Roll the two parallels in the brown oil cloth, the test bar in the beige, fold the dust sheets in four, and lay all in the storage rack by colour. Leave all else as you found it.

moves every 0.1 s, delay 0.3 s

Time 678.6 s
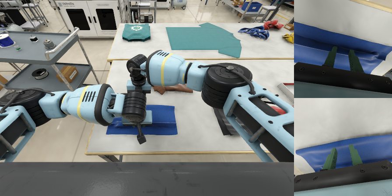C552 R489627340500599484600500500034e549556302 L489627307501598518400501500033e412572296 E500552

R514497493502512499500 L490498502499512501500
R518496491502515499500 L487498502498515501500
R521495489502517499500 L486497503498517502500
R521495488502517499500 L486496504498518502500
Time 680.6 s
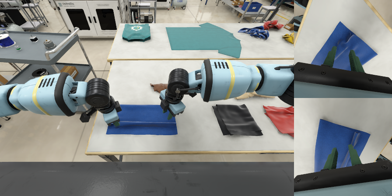C552 R525625317496600499540501409031e598549296 L460626313505600504464499593030e385559286 E500552

R509507494500517500500e508502495 L490506500499518501500
R506508497500516500500e505501497 L493507500499516500500
R503511499500510500506 L497511500500510500500
R500513500 L500513499
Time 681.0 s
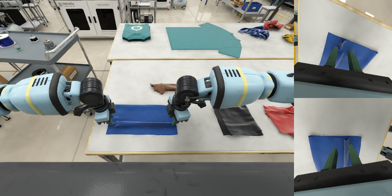C552 R530628313495600500515501401031e603550292 L454628313505600501492500600028e382558284 E500552

R499510501 L501510500
R500508501 L500509500
R500505500
hold
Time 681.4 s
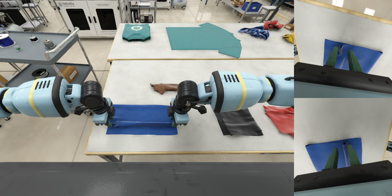C552 R530633312495600500506500400027e603553292 L454633313505600500501500600028e382560284 E500552

R500500500
L500500500
hold
R500501500 L500501500
L500502500
R500502500
R500502500 L500502500
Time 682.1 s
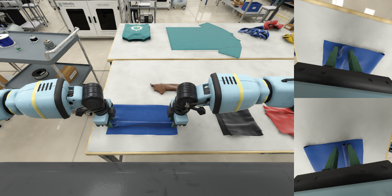C552 R531634313495600500507501400027e603554292 L454634313505600500500500600028e382560284 E500552

R500502500 L500502500500500500497
R500502500 L500502500
hold
R500502500 L500502500
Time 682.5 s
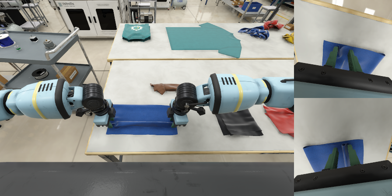C552 R531635313495600500507501400027e603554292 L454635313505600500500500600028e382561284 E500552

R500502500 L500502500
R500502500500500500504 L500502500500500500506
R500502499 L500502499
R500502498500500500508 L500501498500500500510
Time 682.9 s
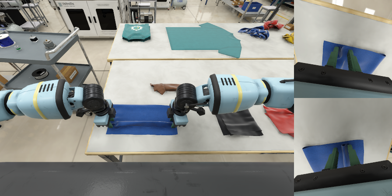C552 R531635313495600500507501400027e603554292 L454635313505600500500500600026e382561284 E500552

R501502497 L499502497
R501501496500500500505 L499502496499500500504
R501501496 L499502496
R501501497500500500504 L499501496500500500505
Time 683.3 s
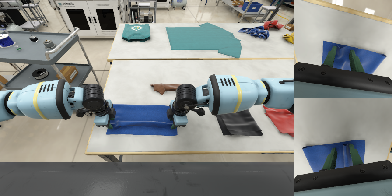C552 R530635312495600500507501400035e603555292 L454635313505600500501500600036e382561284 E500552

R501502497 L499502496
R501501497500500500505 L499502497500500500504
R501501497 L499502497
R501502497 L499502497
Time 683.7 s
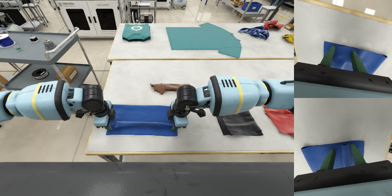C552 R531636311495600501507501400044e603555292 L453635312505600500501500600044e381561283 E500552

hold
L500502498
R500501499
hold
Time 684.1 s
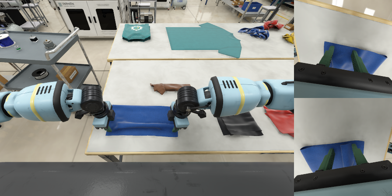C552 R531636310495600501507501400048e604555291 L453635311505600500501500600048e381561283 E500552

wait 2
R500492500499498500497 L500492498499500500497
R500482500499495500495 L501483498499500500495
R500474502500491500500 L501476499501497500497
R499475502500487501500 L500476498501494499500
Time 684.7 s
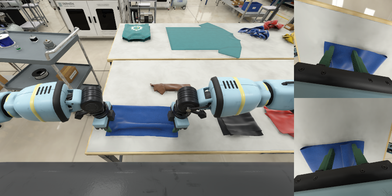C552 R531634309495600500508500400045e604554291 L453634310505600499501501600047e381561283 E500552

R496482505500485501500 L503484498501488499500
R493490509499484500500 L507493498501483499500
R489494513499483500500e485493509 L511497497501482499500
R486495516499483500504 L513497496502481499500
